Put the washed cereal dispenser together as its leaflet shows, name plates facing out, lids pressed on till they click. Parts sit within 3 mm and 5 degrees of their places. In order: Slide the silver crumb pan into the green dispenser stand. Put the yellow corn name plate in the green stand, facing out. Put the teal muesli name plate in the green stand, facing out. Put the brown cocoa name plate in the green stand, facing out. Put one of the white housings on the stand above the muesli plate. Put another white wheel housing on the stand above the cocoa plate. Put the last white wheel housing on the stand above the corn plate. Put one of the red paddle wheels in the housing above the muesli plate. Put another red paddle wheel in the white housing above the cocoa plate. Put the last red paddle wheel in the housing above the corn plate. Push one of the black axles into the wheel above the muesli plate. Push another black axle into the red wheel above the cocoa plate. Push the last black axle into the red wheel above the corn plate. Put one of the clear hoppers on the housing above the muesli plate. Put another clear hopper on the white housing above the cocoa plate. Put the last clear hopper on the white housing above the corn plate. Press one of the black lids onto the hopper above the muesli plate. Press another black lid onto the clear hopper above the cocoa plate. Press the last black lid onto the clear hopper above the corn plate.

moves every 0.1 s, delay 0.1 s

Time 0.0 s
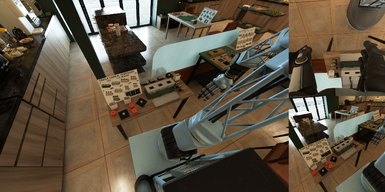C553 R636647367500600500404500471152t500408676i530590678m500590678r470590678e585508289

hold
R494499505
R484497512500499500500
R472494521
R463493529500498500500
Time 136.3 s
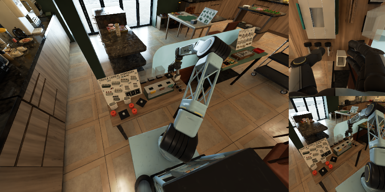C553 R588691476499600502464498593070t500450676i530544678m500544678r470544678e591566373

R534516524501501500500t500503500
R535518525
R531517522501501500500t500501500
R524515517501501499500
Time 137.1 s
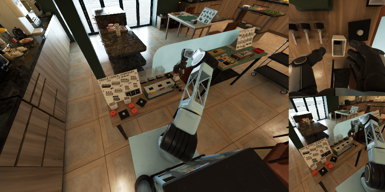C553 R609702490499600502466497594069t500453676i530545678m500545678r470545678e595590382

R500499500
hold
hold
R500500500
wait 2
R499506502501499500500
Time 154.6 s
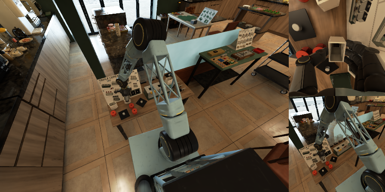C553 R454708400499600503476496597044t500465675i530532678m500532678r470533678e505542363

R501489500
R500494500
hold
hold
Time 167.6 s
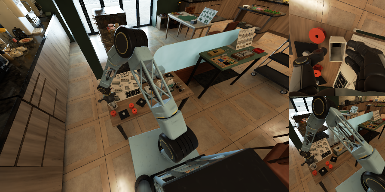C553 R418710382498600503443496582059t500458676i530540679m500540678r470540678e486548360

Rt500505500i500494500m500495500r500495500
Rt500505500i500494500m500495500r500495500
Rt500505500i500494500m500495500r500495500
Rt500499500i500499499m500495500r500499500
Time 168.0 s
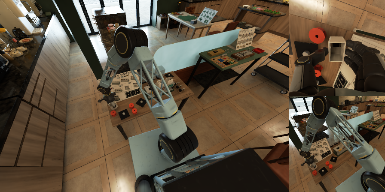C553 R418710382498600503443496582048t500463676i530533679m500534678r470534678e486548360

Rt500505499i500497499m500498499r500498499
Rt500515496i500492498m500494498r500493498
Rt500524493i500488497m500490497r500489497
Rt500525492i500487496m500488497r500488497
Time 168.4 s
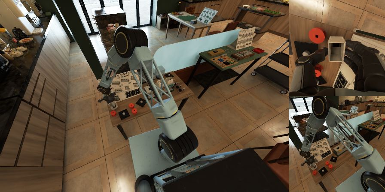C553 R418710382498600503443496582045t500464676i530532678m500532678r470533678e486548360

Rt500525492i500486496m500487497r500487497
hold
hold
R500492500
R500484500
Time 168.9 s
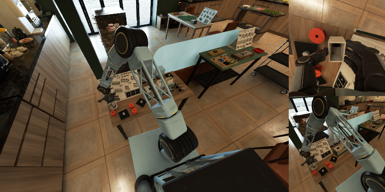C553 R418710382498600503443496582044t500465675i530531678m500532678r470533678e486548360

R500483500
R500489500
R500495500
hold
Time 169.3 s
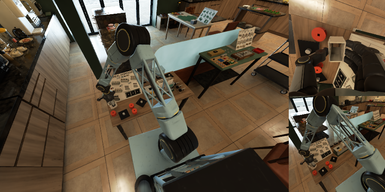C553 R418705382498600503443496582044t500465675i530531678m500532678r470533678e489545358

hold
hold
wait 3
R510494505500501500500
R521489510
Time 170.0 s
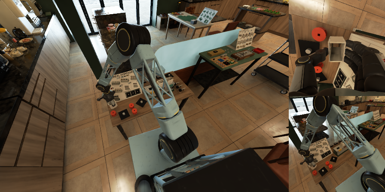C553 R418704382498600503443496582044t500465675i530531678m500532678r470533678e489545358

R534482515500502500500e530485502
R541480518500502500500
R545477521500503500500
R547477521
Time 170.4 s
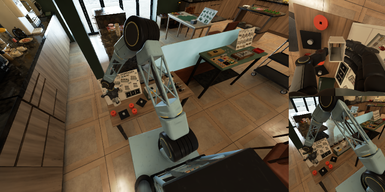C553 R431698388498600504445496583044t500465675i530531678m500532678r470533678e500539358

R547478521500503499500
R548479522500503499500
R548481522499503499500e540487497
R549482522499503500500e540490498
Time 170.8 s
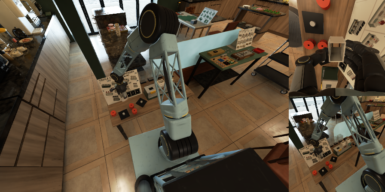C553 R450688397498600504448495586044t500465675i530531678m500532678r470533678e515531355

R549484523500503500500e536490496
R549485522500503499500e533491494
R549485522
R549486523500503500500
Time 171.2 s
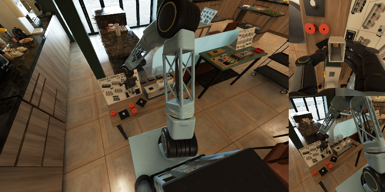C553 R471682406498600504452496588044t500465675i530531678m500532678r470533678e531526354

R550486523500503500500
R550487522500503499500
R550490523500503499500
R550494523500503500500e529502499
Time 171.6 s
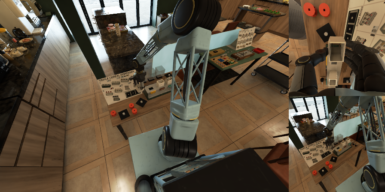C553 R492676415499600504455496589044t500465675i530531678m500532678r470533678e544523350

R550498523500503500500e529504502
R549501522500503500500e525506504
R542503519500502499500e520506504
R534505516500502499500
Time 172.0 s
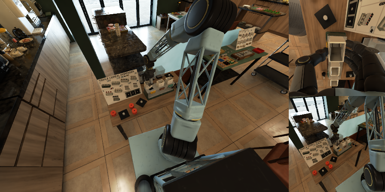C553 R513675425498600504459496591044t500465675i530531678m500532678r470533678e556525350

R522507510
R512509505
R504506502
hold
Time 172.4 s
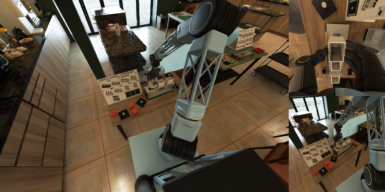C553 R523677430499600503461497592044t500465675i530531678m500532678r470533678e561528353

R500499500
hold
hold
R500500500
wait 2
R493503498
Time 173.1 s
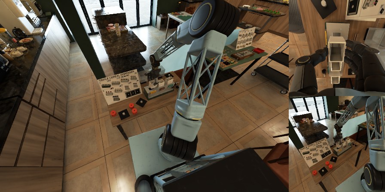C553 R524678430499600503461496592044t500465675i530531678m500532678r470533678e561528353

R487507495501500501500
R488510496
R494509497
R498509499
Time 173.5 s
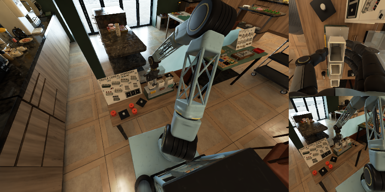C553 R520681429499600504461495592044t500465675i530531678m500532678r470533678e559528354

R500507500
R501504500
hold
hold
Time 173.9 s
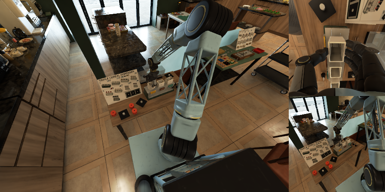C553 R519684428498600504461495592044t500465675i530531678m500532678r470533678e558530356

hold
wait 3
R500505500
R500510500
R499510500
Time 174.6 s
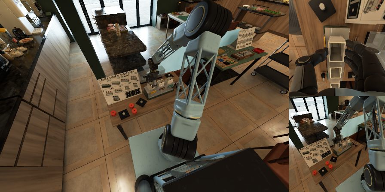C553 R520685429498600504461495592044t500465675i530531678m500532678r470533678e558530356

R499507500
hold
Rt500518495i500490498m500490498r500490498
Rt500506498i500497499m500497499r500497499
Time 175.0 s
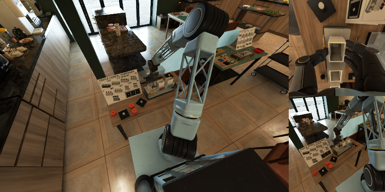C553 R519688428498600504461495592044t500465675i530531678m500532678r470533678e557532358

R500500499t500499500i500501500m500501500r500501500
hold
Ri500501500m500501500r500501500
Rt500499500r500501500
Rt500497500i500503500m500503500r500503500
Rt500493500i500509500m500508500r500507500
Rt500490500i500512500m500511500r500509500
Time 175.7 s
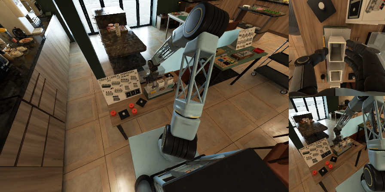C553 R519688428498600504461495592050t500462675i530534678m500535678r470535678e557532358

Rt500493500i500508500m500508500
hold
hold
R500498500
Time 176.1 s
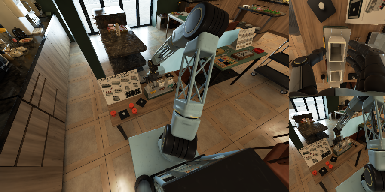C553 R519688428498600504461495592067t500454675i530544678m500544678r470544678e557532358

R500490500
R500481500
R500480500
R500485500
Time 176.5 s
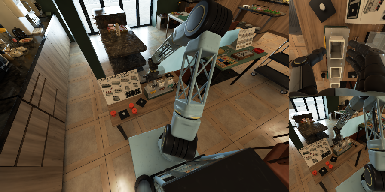C553 R519682428498600505461495592068t500454675i530544678m500544678r470544678e558530356

R501493500
hold
hold
hold
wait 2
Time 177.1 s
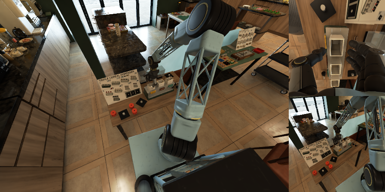C553 R519680428498600504461495592068t500454675i530544678m500544678r470544678e558528354

hold
Rt500497502i500505501m500502501r500505501
Rt500486504i500519501m500513503r500521502
Rt500470504i500554495m500526503r500546499
Rt500460500i500563486m500539500r500564486
Rt500467497i500550484m500529498r500551482
